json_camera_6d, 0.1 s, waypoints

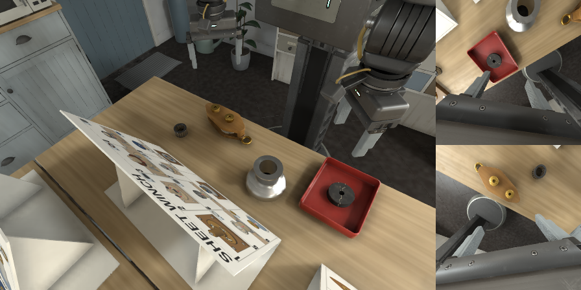R -5 -234 660, 7 63 77, -100 9 2, 110. L 261 -22 472, 8 62 78, -9 -77 63, 76. Base. Camera 546, -8 -63 -78
{"right": {"position": [-0.005, -0.234, 0.660], "rotation": [0.059, 0.769, -0.636, -0.996, 0.093, 0.019], "gripper": 0.110}, "left": {"position": [0.261, -0.022, 0.472], "rotation": [-0.992, 0.122, 0.002, -0.094, -0.774, 0.627], "gripper": 0.076}, "base": [0.000, 0.000, 0.000]}

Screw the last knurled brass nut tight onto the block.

{"right": {"position": [0.000, -0.267, 0.649], "rotation": [0.091, 0.771, -0.630, -0.993, 0.118, 0.001], "gripper": 0.110}, "left": {"position": [0.262, -0.023, 0.472], "rotation": [-0.993, 0.122, 0.001, -0.094, -0.773, 0.627], "gripper": 0.076}, "base": [0.000, 0.000, 0.000]}
